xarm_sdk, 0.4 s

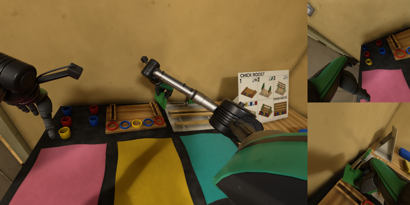R 594 -499 927, 30 -10 -95, -18 -98 4, 6, tips 16 33 124, 23 54 126, 4 54 124, -12 53 122, -28 50 109. L 538 -14 1006, 0 0 -100, -100 0 0, 96, tips 15 12 123, 21 -106 124, 4 -106 125, -13 -107 122, -28 -104 102. Base. Head -38 28. Camera 135 -56 1298, 62 -54 -56, -61 -79 9
right.set_servo_cartesian([593.6, -498.6, 927.2, 177.4, -17.9, -9.7])
right.set_gripper_position(54)
right.move_thumb(15.9, 33.0, 124.2)
right.move_index(23.0, 54.2, 125.8)
right.move_middle(3.5, 53.9, 124.5)
right.move_ring(-12.3, 53.1, 121.7)
right.move_little(-27.9, 50.3, 108.8)
left.set_servo_cartesian([538.4, -13.8, 1006.3, 180.0, 0.1, -90.0])
left.set_gripper_position(850)
left.move_thumb(15.0, 12.0, 123.1)
left.move_index(21.1, -105.7, 124.2)
left.move_middle(4.0, -106.2, 125.3)
left.move_ring(-12.6, -106.9, 121.5)
left.move_little(-28.1, -104.4, 102.2)
base.move(0.0, 0.0, 0.0)
head.move(-37.9, 28.1)

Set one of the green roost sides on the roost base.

right.set_servo_cartesian([608.3, -479.5, 910.1, 177.2, -17.8, -21.1])
right.set_gripper_position(0)
right.move_thumb(15.7, 62.7, 111.1)
right.move_index(19.9, 37.2, 117.9)
right.move_middle(4.6, 47.2, 120.9)
right.move_ring(-12.0, 50.5, 120.6)
right.move_little(-24.9, 49.3, 108.8)
left.set_servo_cartesian([538.3, -13.7, 1006.3, 180.0, 0.0, -90.0])
base.move(0.0, 0.2, 0.0)
